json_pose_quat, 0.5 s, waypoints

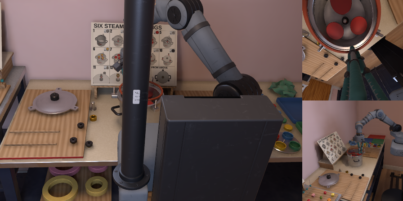R 475 139 188, -3 2 -100, -4 -100 -2, 13. Base. Camera -601 215 864, 83 -12 -54, -10 -99 7
{"arm": {"position": [0.475, 0.139, 0.188], "rotation": [0.011, -1.000, 0.018, 0.017], "gripper": 0.013}, "base": [0.000, 0.000, 0.000]}

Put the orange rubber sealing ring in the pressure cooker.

{"arm": {"position": [0.473, 0.141, 0.181], "rotation": [0.008, -1.000, 0.013, 0.016], "gripper": 0.010}}
